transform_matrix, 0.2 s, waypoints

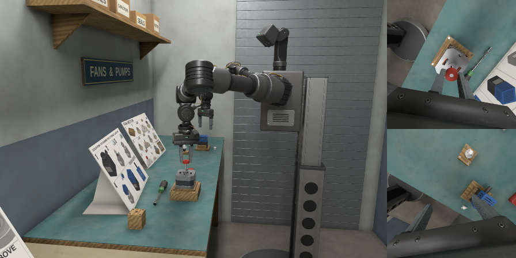R 484 -391 986, 0 0 -100, 78 -62 1, 94. L 447 312 964, 0 0 -100, 90 44 0, 29. Base. Camera 144 1563 1344, 21 -96 -19, -98 -21 0
right matrix: 0.622 0.783 0.005 0.484 0.783 -0.622 -0.003 -0.391 0.000 0.006 -1.000 0.986; gripper: 0.094
left matrix: -0.443 0.897 0.001 0.447 0.897 0.443 0.002 0.312 0.002 0.002 -1.000 0.964; gripper: 0.029
base: 0.000 0.000 0.000

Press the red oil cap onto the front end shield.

right matrix: 0.622 0.783 0.005 0.484 0.783 -0.622 -0.004 -0.391 0.000 0.006 -1.000 0.986
left matrix: -0.443 0.897 0.001 0.448 0.897 0.443 0.003 0.313 0.002 0.002 -1.000 0.957; gripper: 0.000
